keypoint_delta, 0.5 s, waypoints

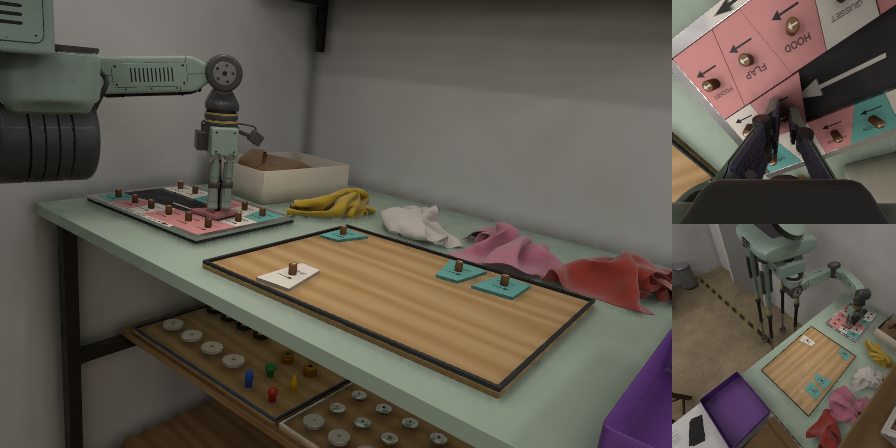R -211 274 1101, 0 100 0, -40 0 91, 10. Base. Camera 319, 3 26 96, 100 -9 0

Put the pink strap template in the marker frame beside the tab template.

R501506500497499503501499495 B500500500
